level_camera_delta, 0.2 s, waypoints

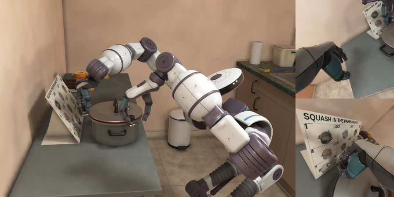R -313 585 1446, 0 100 0, -59 0 81, 40, tips 21 28 153, 34 88 155, 9 88 154. L -29 483 1096, 0 100 0, 98 0 18, 47, tips 22 -24 153, 34 -91 155, 9 -91 154. Base. Camera 762, 1 34 94, 100 -4 0

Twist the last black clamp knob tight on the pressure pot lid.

R501500501500454500499t500500500i500499500m500501500 L500500501500500500501t500500500i501500500m500499500 B500500500
